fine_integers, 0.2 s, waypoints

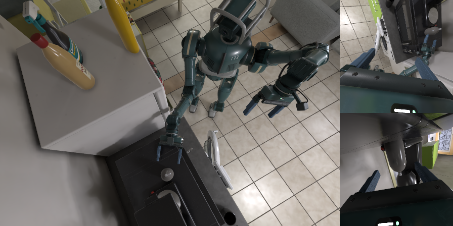R 781 -144 356, 98 15 -9, -16 99 -2, 96. L 503 172 568, 46 -17 -87, 26 -91 32, 110. Camera 785 -69 1215, -27 -16 -95, -29 95 -7
78141,-14392,35565,-1419,16518,1041,9570,50259,17242,56764,27669,4903,6407,11000

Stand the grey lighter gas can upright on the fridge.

82895,-13221,34802,-1418,16517,1027,9570,50337,17217,56755,27763,4850,6330,11000
